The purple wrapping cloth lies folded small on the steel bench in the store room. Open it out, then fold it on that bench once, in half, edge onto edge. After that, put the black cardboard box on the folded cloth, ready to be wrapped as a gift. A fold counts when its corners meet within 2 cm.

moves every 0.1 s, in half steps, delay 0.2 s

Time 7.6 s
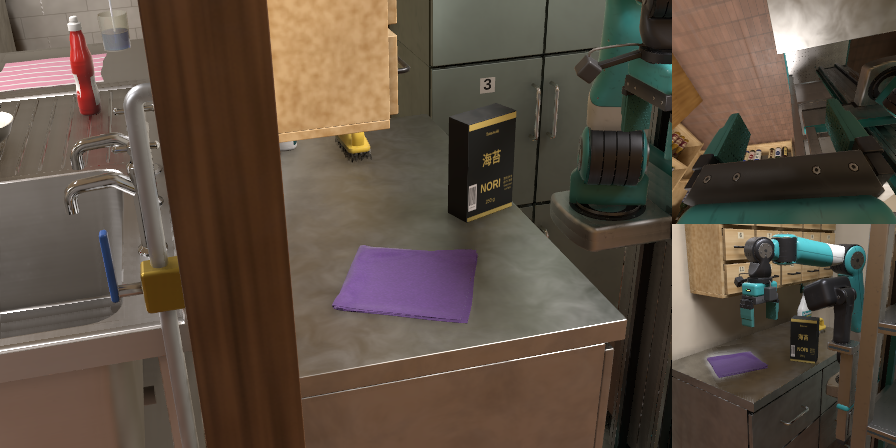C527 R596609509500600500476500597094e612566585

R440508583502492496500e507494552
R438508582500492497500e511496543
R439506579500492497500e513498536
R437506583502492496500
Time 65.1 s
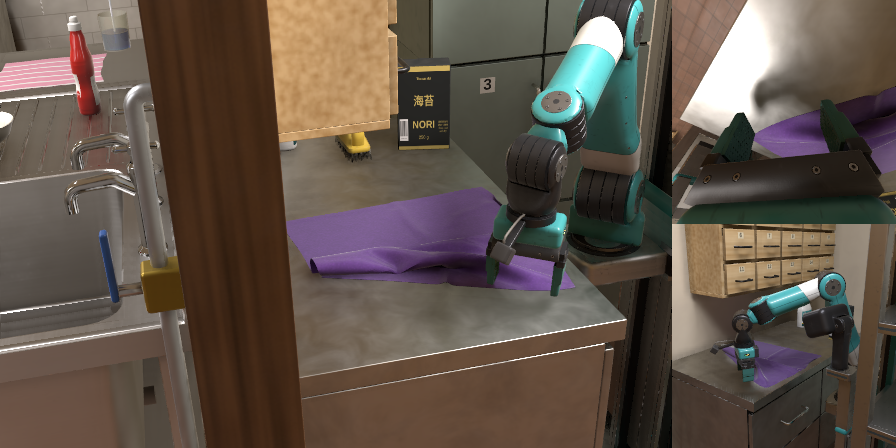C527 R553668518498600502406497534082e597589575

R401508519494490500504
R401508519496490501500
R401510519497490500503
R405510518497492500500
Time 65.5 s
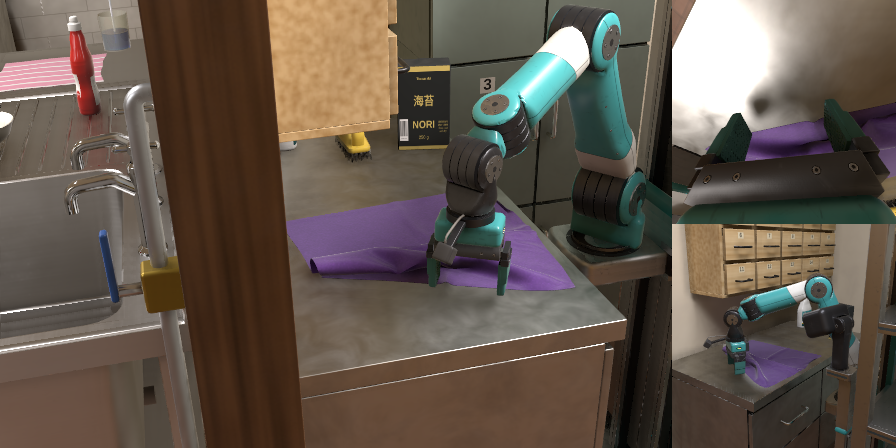C527 R535669521499600499404499528090e586593573

R421508518496492501500
R446508520
R476506521
R494506524500500500500
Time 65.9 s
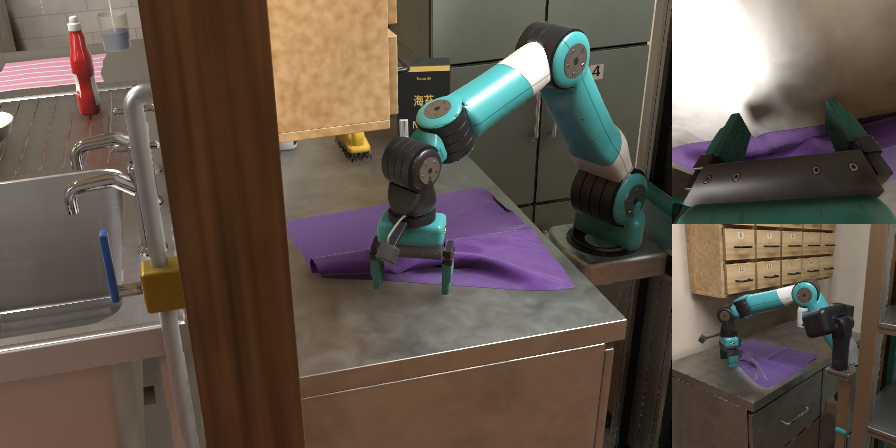C527 R515672526499600497402500522093e575599572

R504506526
R504504517
R502500506
hold
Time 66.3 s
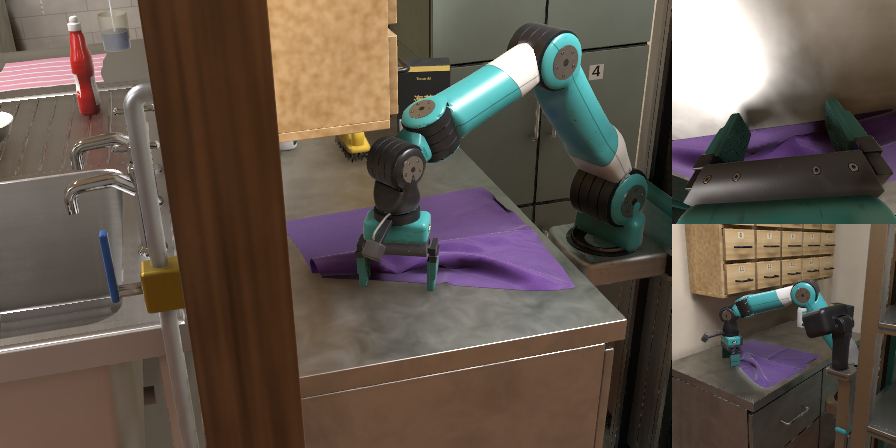C527 R515673531500600497402500522093e576598574

hold
R500500500
R500502503500502500500
R501504504
R501506504500502500500
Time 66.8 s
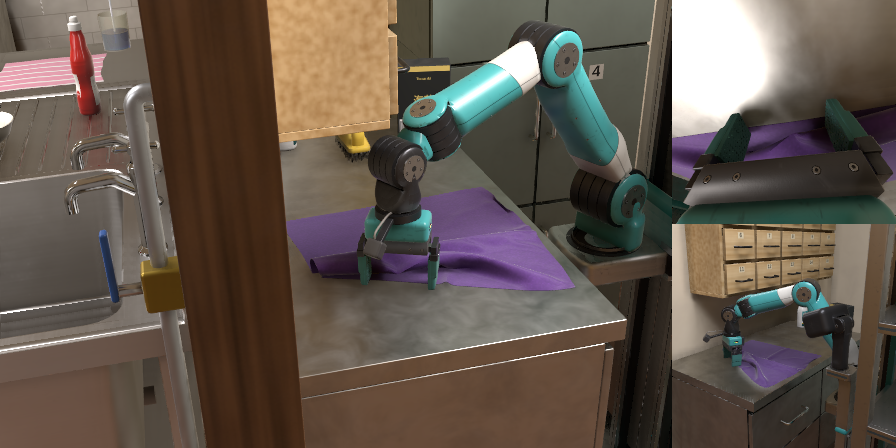C527 R515673531499600497402500522093e576597574

R501506504500502500500
R501508502
R500508500
R500500500
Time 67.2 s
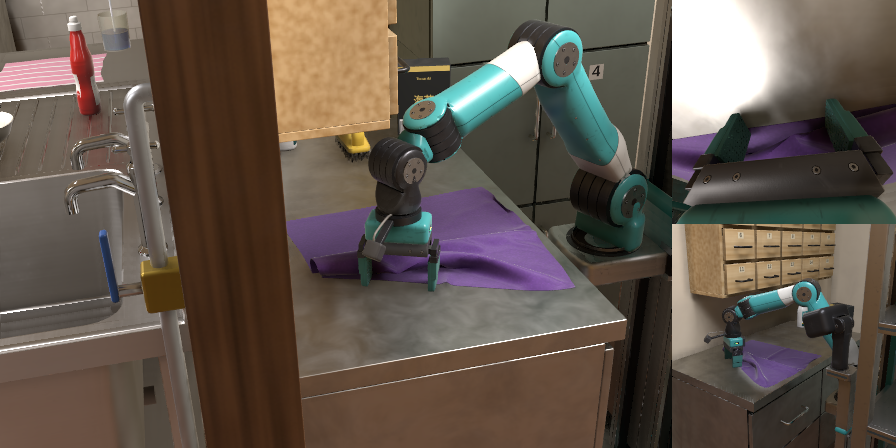C527 R515674532499600497403500523093e576597575

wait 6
R500502500
hold
R500504500
hold
R503504485500494500500
R505504466500486500500
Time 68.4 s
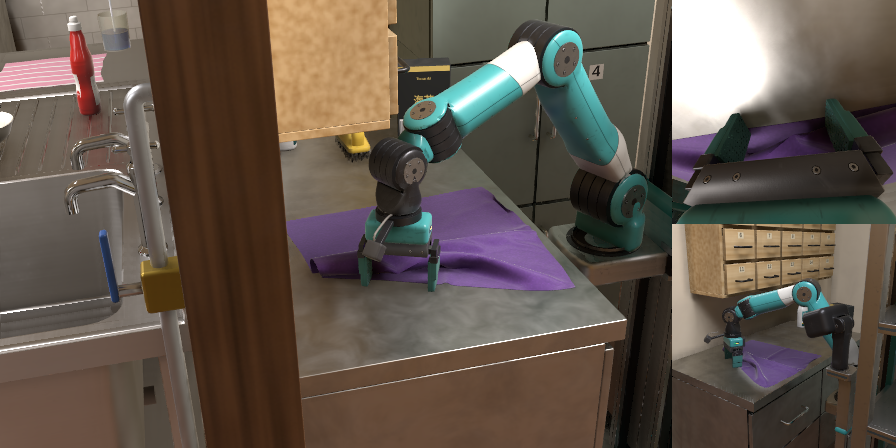C527 R515674532499600497403500523093e576597575

R507504449500478500500
R507504447500476500500
R509502443498476501500
R511502446497476500500
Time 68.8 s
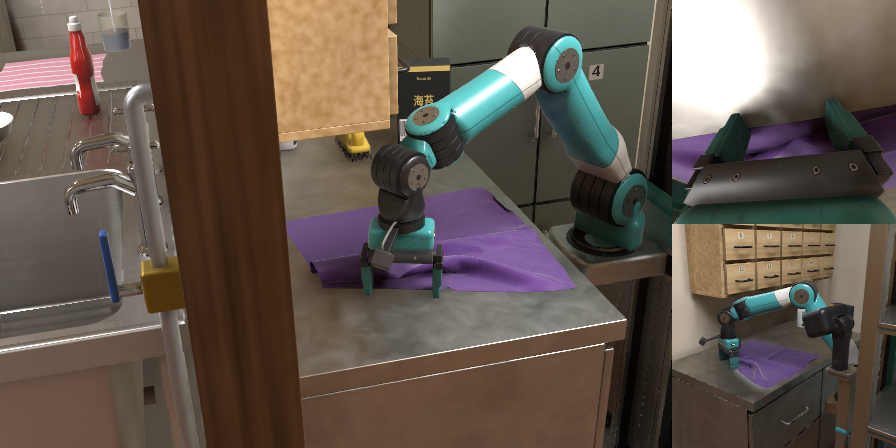C527 R516674523500600497401500510093e575600570

R514504446499476498500
R515504447500474500500
R518504445500474500500
R521502448500476500500
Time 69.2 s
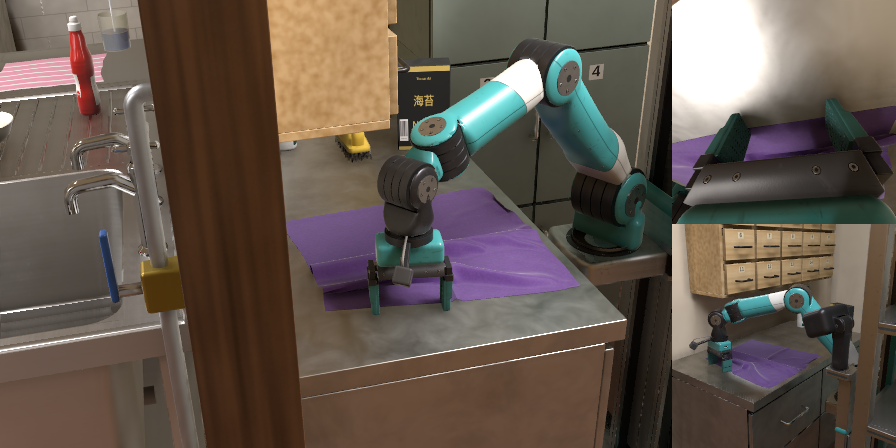C527 R519674510500600497401500490093e574603564

R521502451500478500500
R519504455499478498500
R512502471497486500500
R505504488
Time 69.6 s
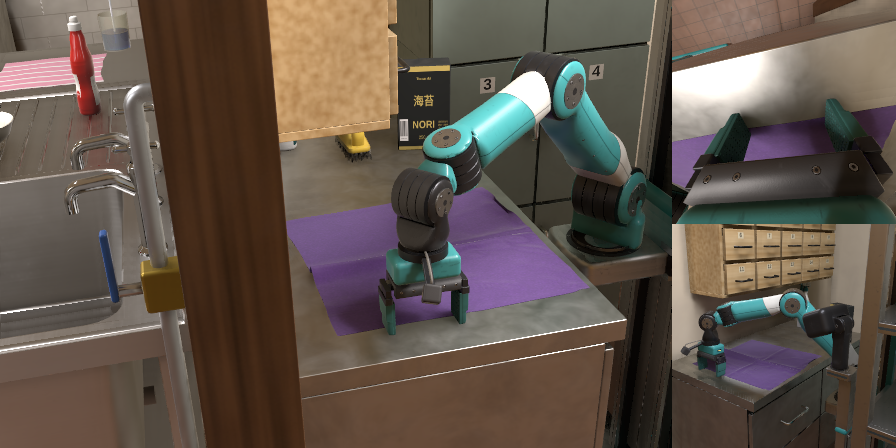C527 R523674501501600497403500474093e574606559

R502504496500498500500
hold
hold
hold
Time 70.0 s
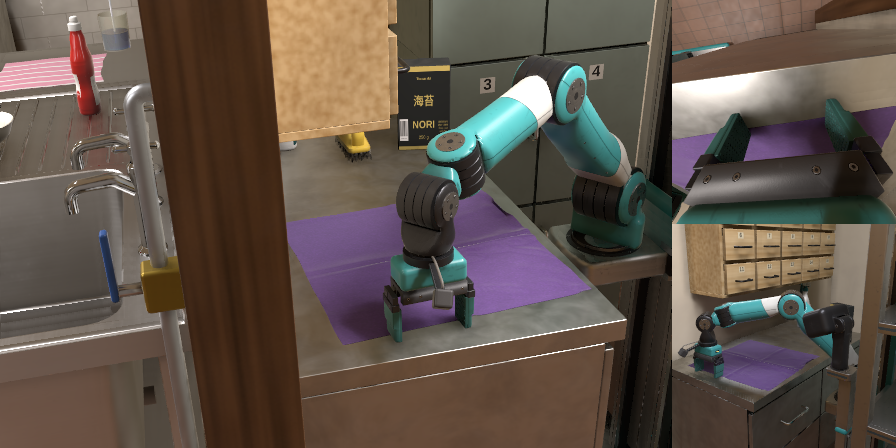C527 R523674500501600497404500473093e574607558

R500502500
R500492500e498488501
R500474500e500470500
R500456500e500458500
R500448500e501454502
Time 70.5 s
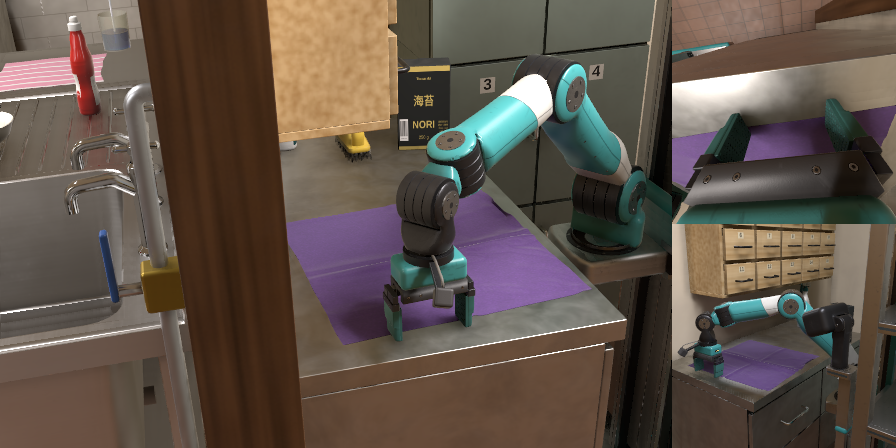C527 R523670500501600496404500473093e574604558

R500446500e501454502
R500454500e500458500
R500458500e500458500
R500460500e500458500
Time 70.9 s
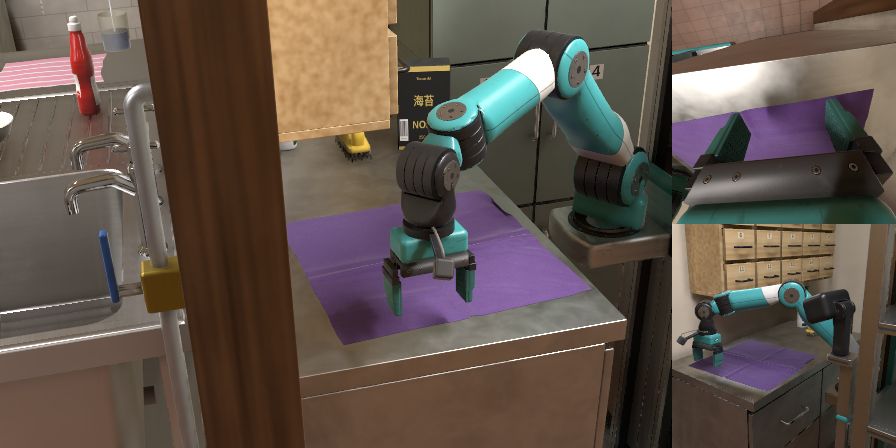C527 R523659500501600496404500473093e574594558

R500468500e499460498
R500484500e499472498
hold
R500500500
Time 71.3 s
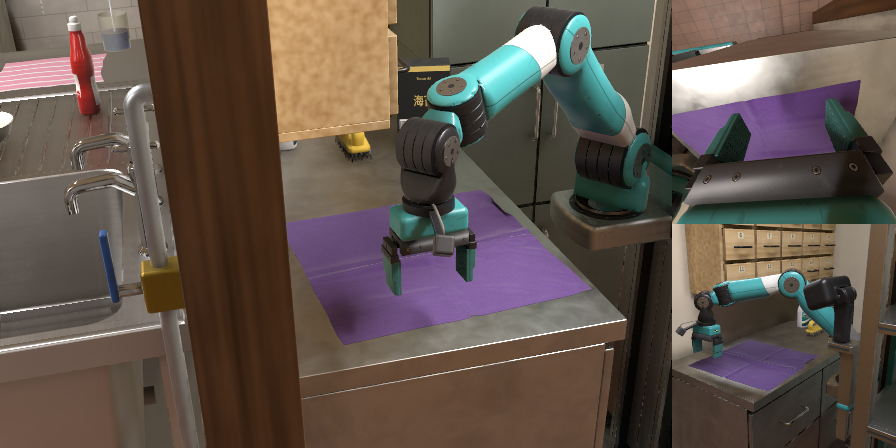C527 R523654500501600496404500473093e574586558

hold
hold
R490508498500492500493
R478518495501482502480
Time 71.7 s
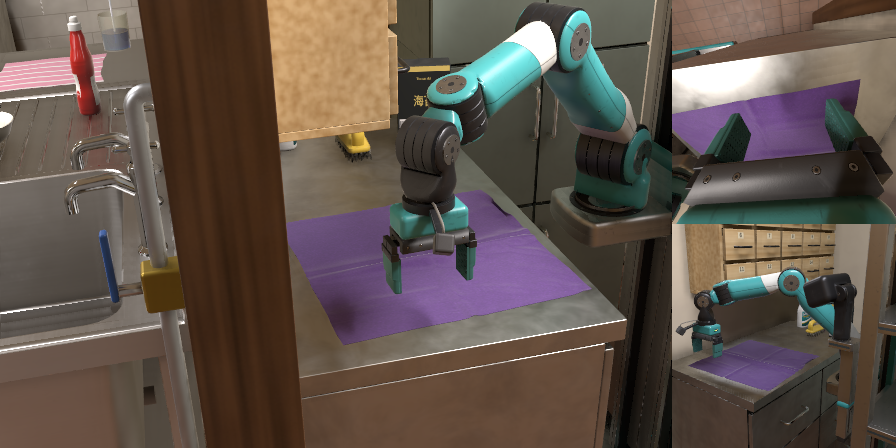C527 R523654500501600496404500472093e574586558

R467530492501474502500
R462532490501468502487
R458536491503466500500
R457536490503464500487
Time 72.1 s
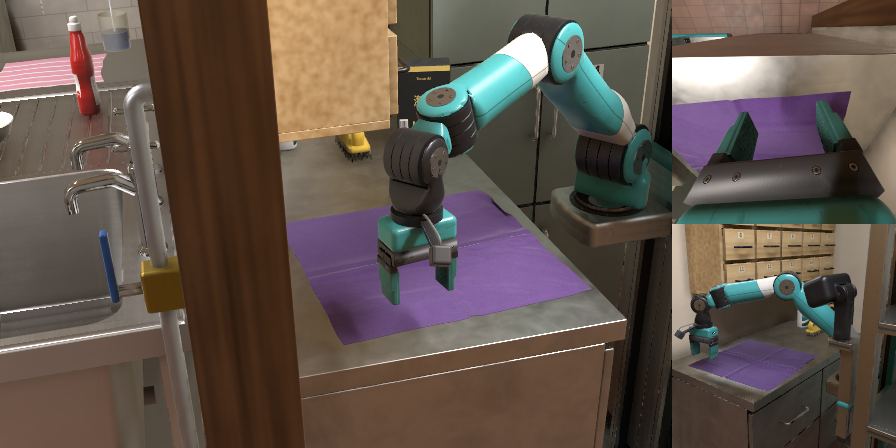C527 R517659498501600498410500456060e569592554

R455536491503464503500
R455532491503464503491
R454524492500464503500
R451518495498464504492
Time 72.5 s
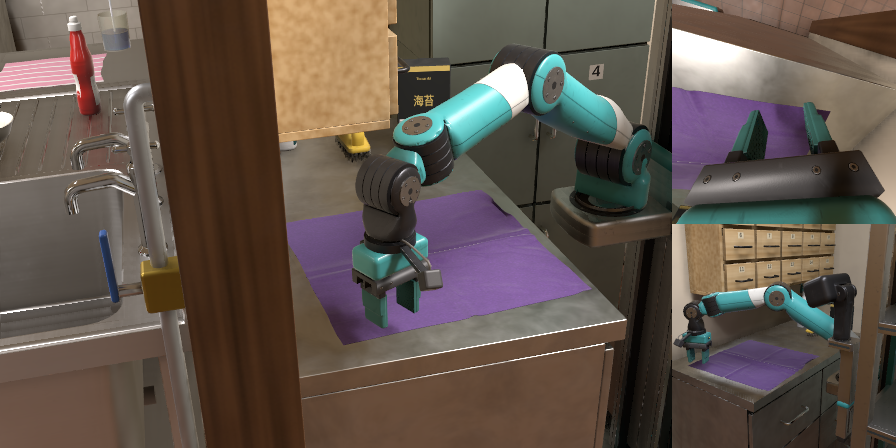C527 R508667496500600500425500434038e563602550

R451510498498466504500
R452510496498466504496
R461508497497472503500
R473504499498482501500
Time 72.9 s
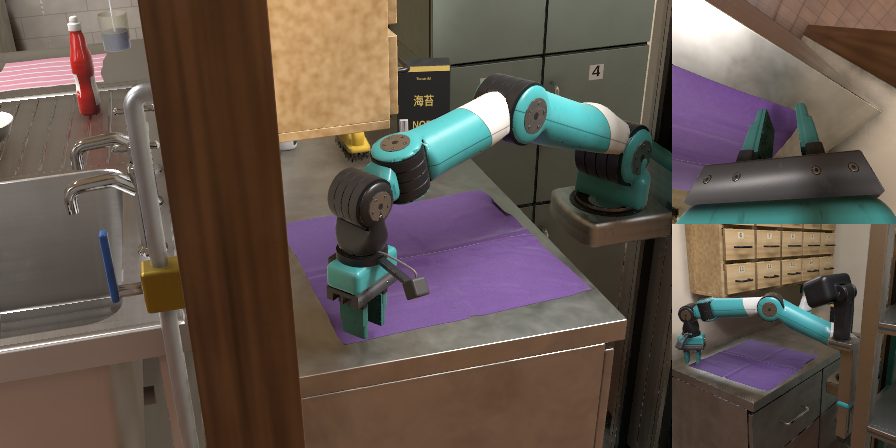C527 R497670495498600499445498417026e556613548

R484502500498490501500
hold
hold
hold
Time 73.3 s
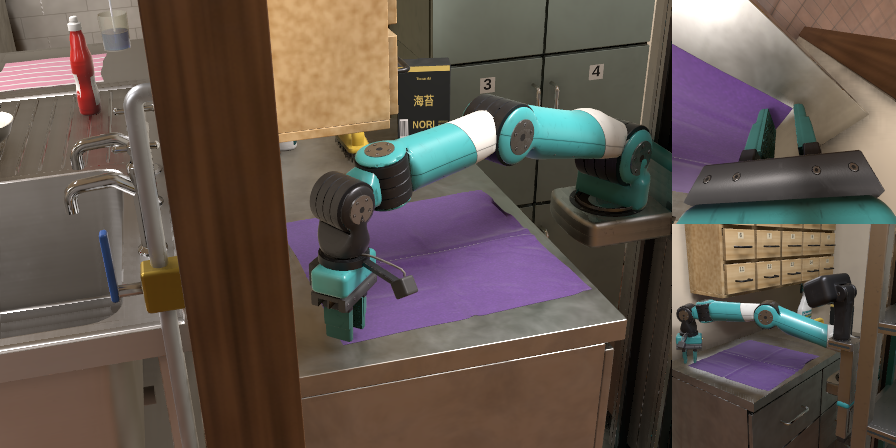C527 R494670495498600497453496412026e554618548

R496510498506498498500
R494520500509494495500
R499520498
hold
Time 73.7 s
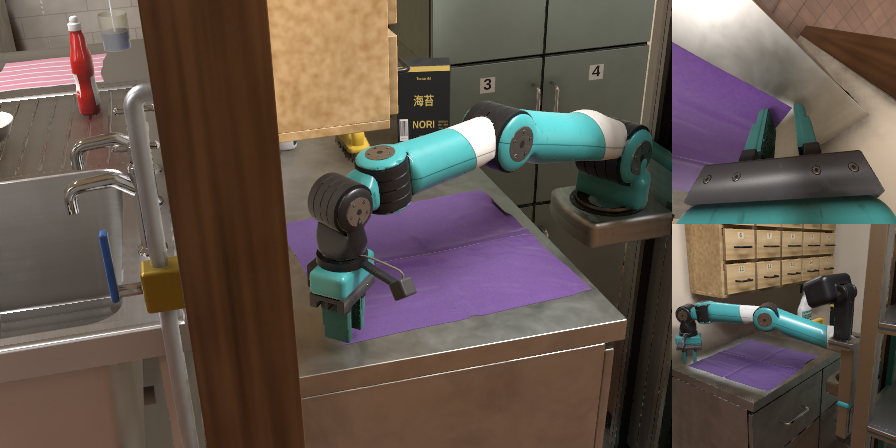C527 R493673495500600501455501411026e553624545

hold
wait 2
R500502500
R498504501499498498500
R498506501
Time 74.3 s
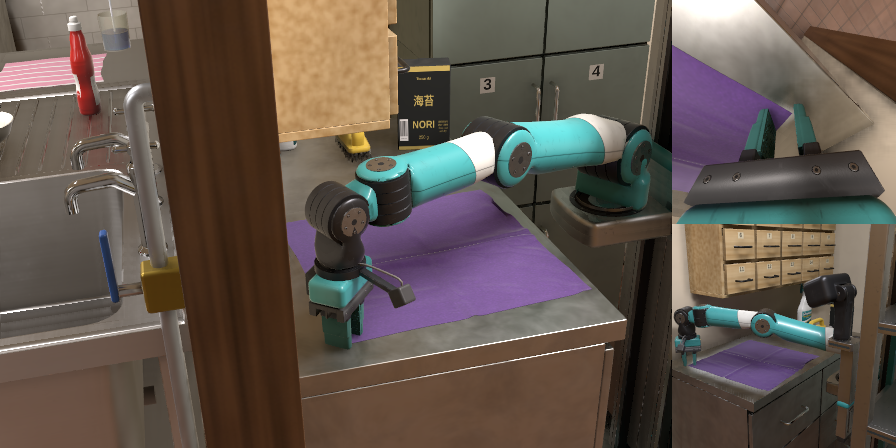C527 R493673495500600501455501411026e553626545

R498506501
R500506500
R500500500
hold
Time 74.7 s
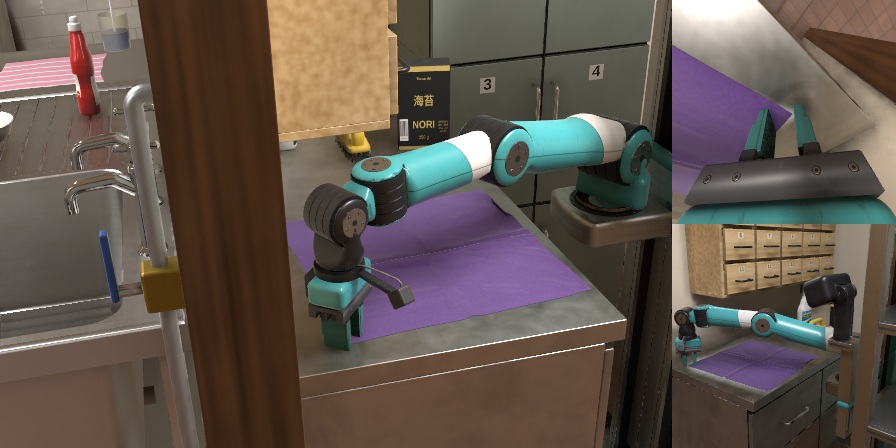C527 R493674495500600500456501410026e552625546

hold
hold
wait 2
R500500500500500500491
R503500503
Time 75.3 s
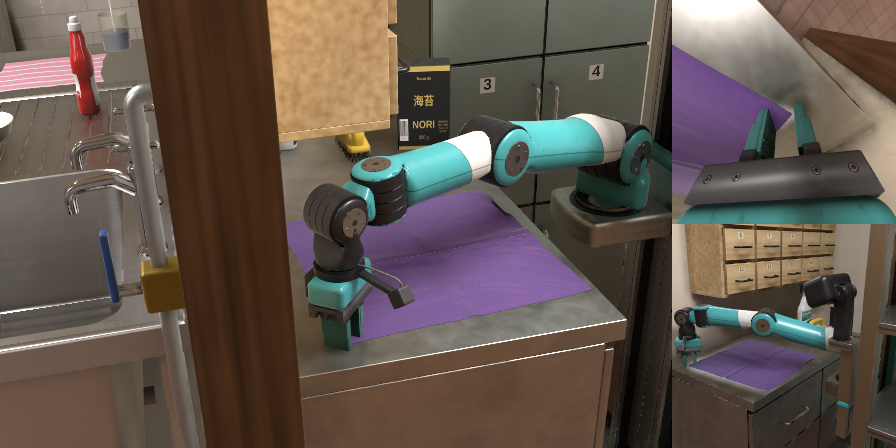C527 R493674495500600501456501410024e552626546

R502502506500500500492
R505502509
R505500509500500500495
R505500509
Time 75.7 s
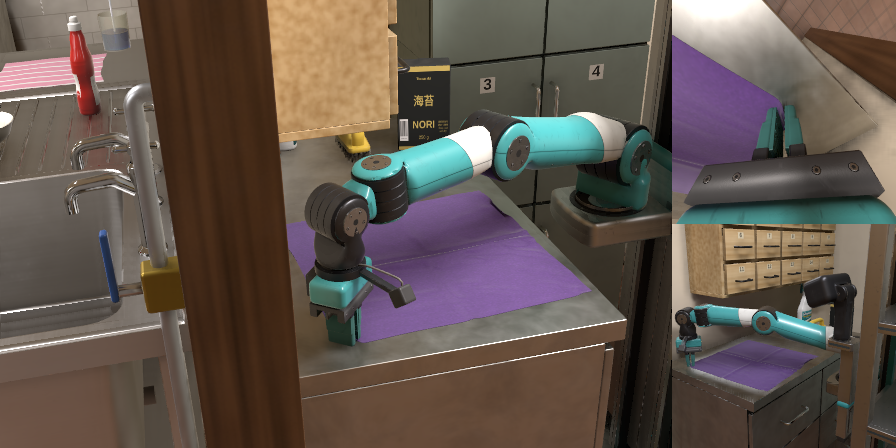C527 R493674496500600501456501410007e553622547

R502500509
hold
hold
R500498500
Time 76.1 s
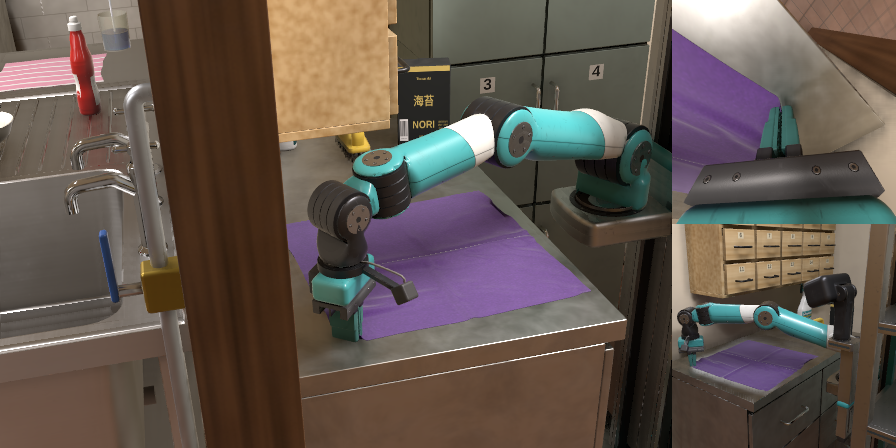C527 R494674498500600501456501410002e553618548

hold
hold
hold
R504484499501504507500
R509466498500508516500
